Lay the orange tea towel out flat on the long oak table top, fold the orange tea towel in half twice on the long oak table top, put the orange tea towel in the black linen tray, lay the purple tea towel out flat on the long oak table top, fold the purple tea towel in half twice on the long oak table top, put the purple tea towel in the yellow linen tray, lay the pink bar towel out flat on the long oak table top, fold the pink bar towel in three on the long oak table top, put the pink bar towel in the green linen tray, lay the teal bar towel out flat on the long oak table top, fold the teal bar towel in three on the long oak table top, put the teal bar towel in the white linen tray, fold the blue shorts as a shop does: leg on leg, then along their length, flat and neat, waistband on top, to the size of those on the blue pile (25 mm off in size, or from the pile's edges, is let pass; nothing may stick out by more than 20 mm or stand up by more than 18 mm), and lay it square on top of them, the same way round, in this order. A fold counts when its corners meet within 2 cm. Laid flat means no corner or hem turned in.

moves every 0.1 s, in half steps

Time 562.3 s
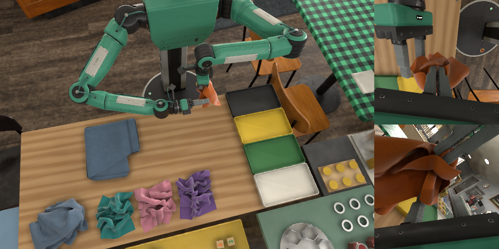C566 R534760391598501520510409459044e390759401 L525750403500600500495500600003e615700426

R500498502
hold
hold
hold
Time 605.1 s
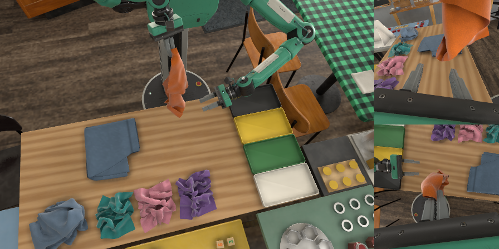C566 R494691401516594470412500452002e393622424 L527764387410533472484535592050e644728464

hold
hold
hold
hold
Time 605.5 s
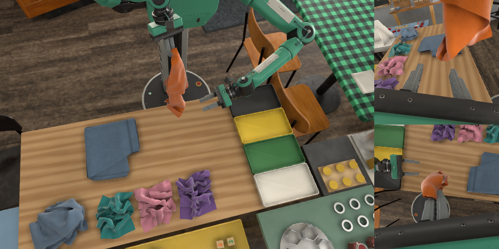C566 R494691401516594470412500452002e393622424 L527764387410533472484535592050e644728464

hold
hold
hold
hold
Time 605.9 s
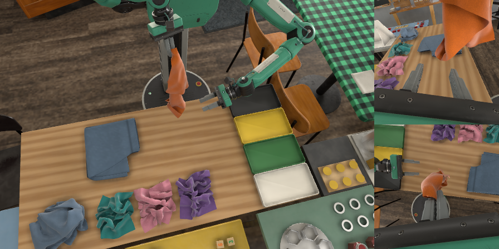C566 R494691401516594470412500452002e393622424 L527764387410533472484535592050e644728464

hold
hold
hold
L487502493504514498493
L474506483510528497500
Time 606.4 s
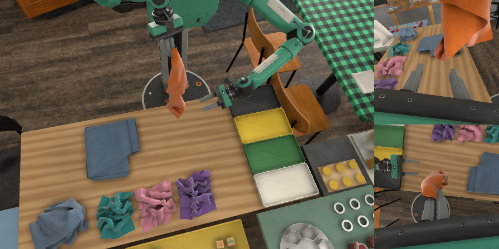C566 R494691401516594470412500452002e393622424 L526765387409533476488534593043e643729462

L468506479512532497493
L468508479512532497500
L468508481512532497493e444502432
L470506483510532497500
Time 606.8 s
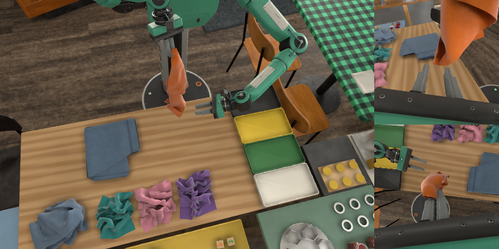C566 R494691400516594470412500452002e394622424 L519767382407536502512525596029e632731449

L472506481510532497500
L472508481512532497500
L472506479512532497500
L476504482510530497500
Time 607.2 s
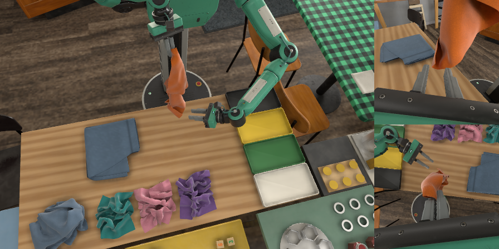C566 R494691401516594470412500452002e394622424 L513768377411536527535516592029e618731435

L485500488506518499503
hold
hold
L502498504500500500496
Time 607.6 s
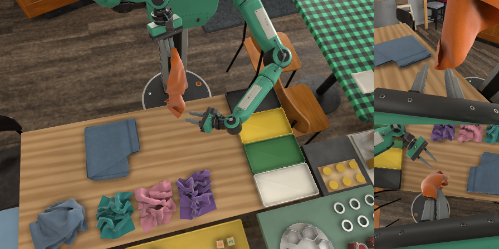C566 R493691401516594470412500452002e393622424 L511768376414536536543513589032e612730431

hold
hold
hold
hold
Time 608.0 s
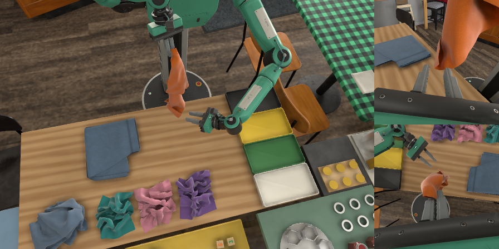C566 R493691400516594470412500452002e393622424 L511769375414536536543513589028e612730431

hold
hold
hold
L502498504
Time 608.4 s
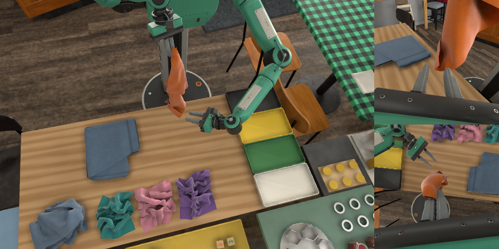C566 R493691401516594470412500452002e393622424 L511769376414536536543513589028e612730431

hold
L502498502
hold
hold
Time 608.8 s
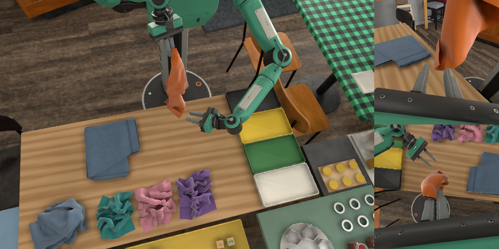C566 R493691401516594470412500452002e393622424 L512769376414536536543513589028e612730431

hold
hold
hold
hold
hold
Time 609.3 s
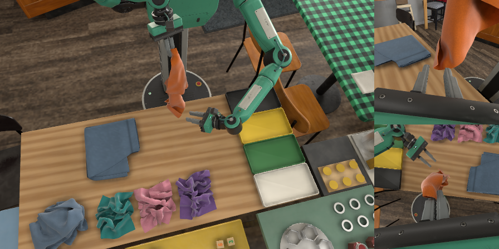C566 R493691401516594470412500452002e393622424 L512768376414536536543513589028e612730431

hold
hold
hold
hold
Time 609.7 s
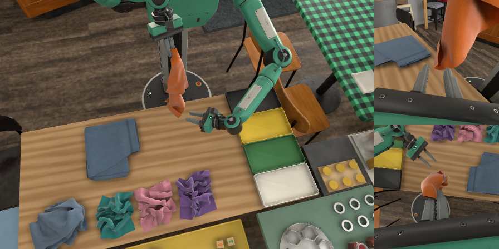C566 R493691401516594470412500452002e393622424 L512768376414536536543513589028e612730431

hold
L498500504
L489504509
L479508512
L475510514498500500500
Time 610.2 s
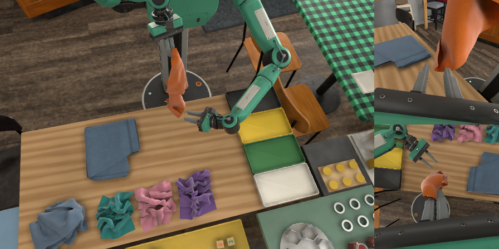C566 R494691401516594470412500452002e393622424 L509770377414536536543513589028e611731431

L474510516
L474510518
L474510518
L474510516
